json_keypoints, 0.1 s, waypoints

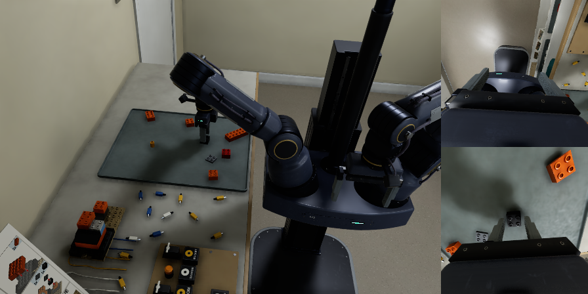R -162 -470 36, 0 1 -100, -99 12 0, 43. L 308 -21 264, 0 0 -100, 0 -100 0, 110. Base. Camera 945 -304 906, -77 -7 -64, -12 99 4
{"right": {"points": [-161.6, -470.3, 156.4, -131.0, -473.5, 36.2, -193.1, -465.8, 36.5]}, "left": {"points": [308.0, -21.3, 384.1, 307.8, -86.1, 264.0, 307.8, 43.9, 264.2]}, "base": [0.0, 0.0, 0.000]}

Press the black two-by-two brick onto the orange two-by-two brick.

{"right": {"points": [-163.0, -469.5, 144.4, -131.6, -473.6, 24.5, -193.8, -465.9, 24.3]}, "left": {"points": [308.4, -20.9, 384.0, 308.4, -85.8, 263.9, 308.3, 44.2, 264.0]}, "base": [-0.2, 0.6, 0.000]}
